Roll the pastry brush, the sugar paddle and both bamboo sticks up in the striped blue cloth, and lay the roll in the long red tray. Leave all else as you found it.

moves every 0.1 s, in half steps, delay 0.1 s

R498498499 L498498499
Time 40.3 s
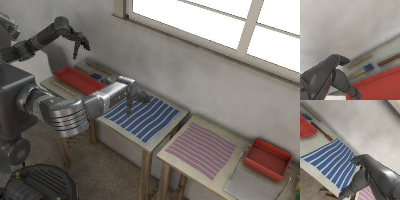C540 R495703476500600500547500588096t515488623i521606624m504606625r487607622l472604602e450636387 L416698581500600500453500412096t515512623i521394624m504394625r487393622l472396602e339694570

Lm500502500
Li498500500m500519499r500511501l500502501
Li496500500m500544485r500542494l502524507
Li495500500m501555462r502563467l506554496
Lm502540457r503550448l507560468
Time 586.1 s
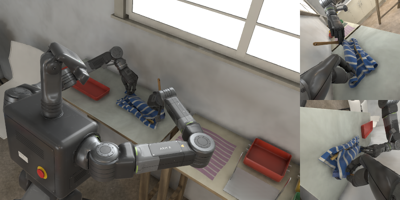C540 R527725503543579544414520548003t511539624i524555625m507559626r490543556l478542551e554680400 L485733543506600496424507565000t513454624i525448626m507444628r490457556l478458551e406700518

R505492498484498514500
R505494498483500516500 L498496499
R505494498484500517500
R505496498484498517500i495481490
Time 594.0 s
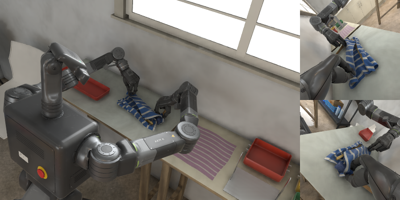C540 R531738502499600500407499537004t516538624i523558625m508556625r490541559l479540553e544688421 L487733542506600496425507566000t512456624i524453625m507446628r490457556l478458551e408700518

Rm496480489r500501498l500501498
hold
hold
hold
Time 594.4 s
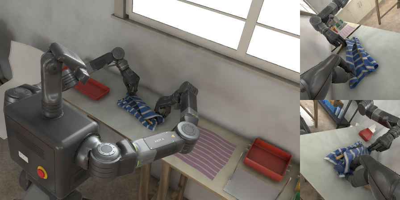C540 R531738502499600500407499537004t516538624i525557625m507557625r490542556l478541551e544688421 L487733542506600496425507566000t512456624i524453625m507446628r490457556l478458551e408700518

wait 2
R498496499501498498500
R498492499503496499500 L497498501
R497490501503494499500
R497488501503494499500
R497486501504492497500 L496496500
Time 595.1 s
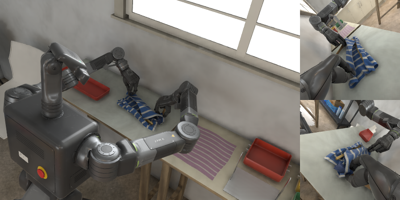C540 R531737503500600501406499535004t516538624i525557625m507557625r490542556l478541551e544688421 L487734542505600496425507566000t512456624i524453625m507446628r490457556l478458551e408700518

R497484501506492497500 L496496503
R498486504506492497500 L496498503
R499488506505492498500 L496498503
R499490511503490499500 L496500503
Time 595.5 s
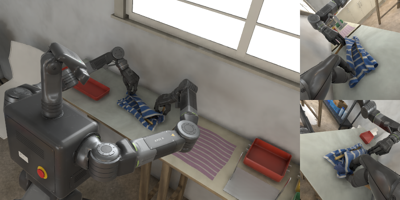C540 R531735504502600505405500530004t516538624i525557625m507557625r490542556l478541551e544687421 L487733543506600496425507566000t512456624i524453625m507445628r490457556l478458551e408700518

R500492513503490499500 L495498504
R500494513504490497500 L496500503500498500500
R501494514505490498500 L495498502
R501494514505490498500
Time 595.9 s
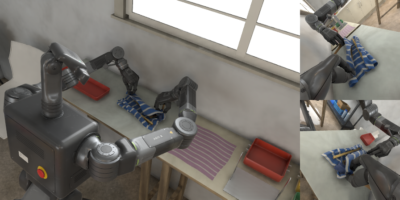C540 R531734506502600507403500524004t516538624i525557625m507557625r490542556l478541551e542686425 L486734544506600496425507566000t512456624i524453625m507445628r490457556l478458551e408699518

R501494512503492499500 L496498500
R500496509503494499500 L497498501
R500496504503496499500
R499496502
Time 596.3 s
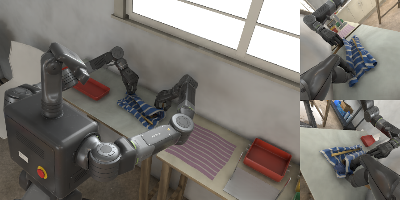C540 R531733509502600509402500519004t516538624i525557625m507557625r490542556l478541551e539685429 L486734544506600496424507565000t512456624i524453625m507446628r490457556l478458551e408700518

R498496499501498498500
hold
hold
hold
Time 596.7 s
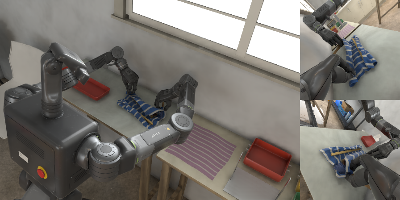C540 R531733510502599510401501517004t516538624i525557625m507557625r490542556l478541551e539685430 L486734544506600496424507565000t512456624i524453625m507446628r490457556l478458551e408699518

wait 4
R500498500
hold
R502496501
R502496501
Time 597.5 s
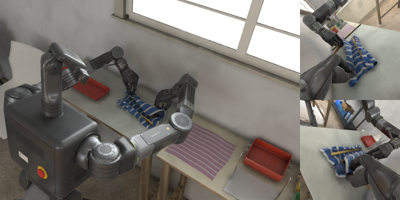C540 R531733510502599510401500517004t516538624i525557625m507557625r490542556l478541551e538685430 L486734544506600496424507565000t512456624i524453625m507446628r490457556l478458551e408699518

hold
R496498498
hold
hold
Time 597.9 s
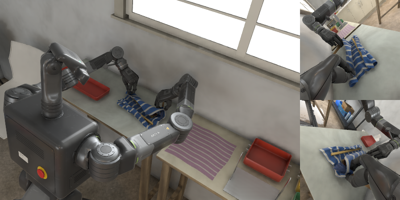C540 R531733510502599510401501517004t516538624i526557625m507557625r490542556l478541551e538685430 L486734544506600496424507565000t512456624i524453625m507446628r490457556l478458551e408699518

hold
R499496497
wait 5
L496498498
L496498500
L493498501
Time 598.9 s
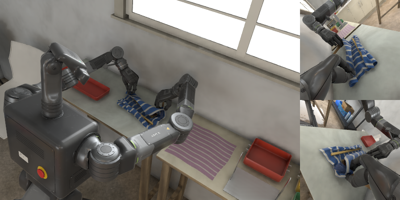C540 R531733510502599510401501517004t516538624i526557625m507557625r490542556l478541551e539685430 L486734544506600496424507565000t512456624i524453625m507446628r490457556l478458551e408700518

L495496502
L495496502
L495496502
L493498501
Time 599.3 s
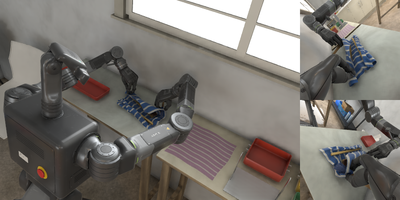C540 R531733510502599510401501517004t516538624i526557625m507557625r490542556l478541551e539685430 L485734545506600496424507565000t512456624i524453625m507445628r490457556l478458551e407699518

L493498501
L495498502
L495498502
L495498502
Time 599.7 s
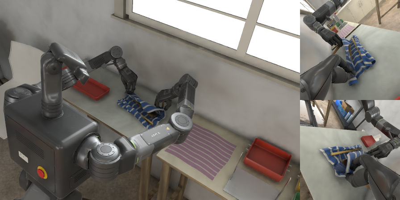C540 R531733510502599510401501517004t516538624i525557625m507557625r490542556l478541551e538685430 L484734545506600496424507565000t512456624i524453625m507445628r490457556l478458551e407700519

L495498502
L494498503
L494498503
L492498502
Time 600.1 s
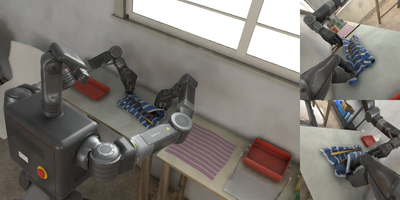C540 R531733510502599510401501517004t516538624i525557625m507557625r490542556l478541551e538685430 L484734546506600496424507565000t512456624i524453625m507445628r490457556l478458551e406699519

hold
L493498501
L495498502
L494498503
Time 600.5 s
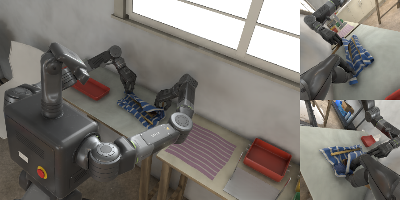C540 R531733510502599510402501517004t516538624i525557625m507557625r490542556l478541551e538685430 L483734547506600496425507565000t512456624i524453625m507445628r490457556l478458551e406699519

L494498503
hold
L493496501
L492496502
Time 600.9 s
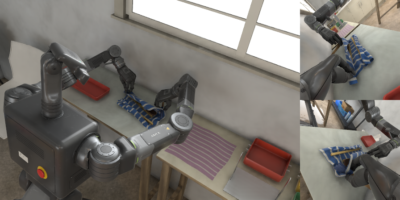C540 R531733510502599510402500517004t516538624i525557625m507557625r490542556l478541551e538685430 L482734547506600496425507565000t512456624i524453625m507445628r490457556l478458551e406699519

L492498502
L492498502
L492498502
L491498504
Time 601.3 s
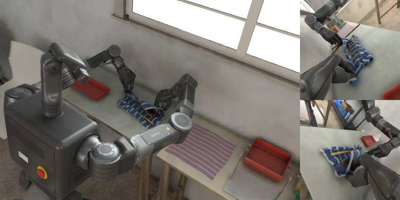C540 R531733510502599510402500517004t516538624i525557625m507557625r490542556l478541551e538685430 L481734548506600496425507565000t512456624i524453625m507445628r490457556l478458551e405699519

L492500502
L492500502
L492500502
L492498502
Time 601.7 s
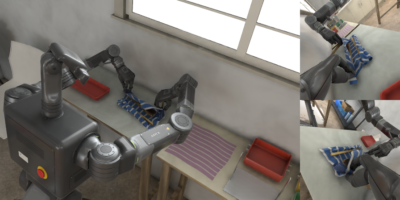C540 R531733510502599510402500517004t516538624i525557625m507557625r490542556l478541551e538685430 L481734548506600496424507565000t512456624i524453625m507445628r490457556l478458551e405699519

L491498504
hold
L491500504
L491500504
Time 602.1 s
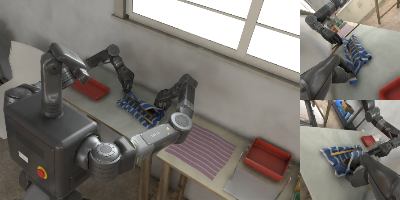C540 R531733510502599510402500517004t516538624i525557625m507557625r490542556l478541551e538685430 L480734549506600496424507565000t512456624i524453625m507445628r490457556l478458551e404699519

L488500505
R502498496500500500500 Lm497526484
L489498503
L491498504
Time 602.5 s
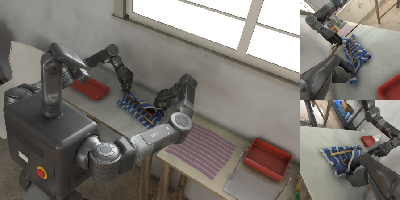C540 R531733510502599510402500517004t516539624i525557625m507557626r490542556l478541551e538685430 L479734549506600496425508565000t512455624i524453625m507445628r490457556l478458551e404699519

L491498504
L491498504
L491500504
L490500506
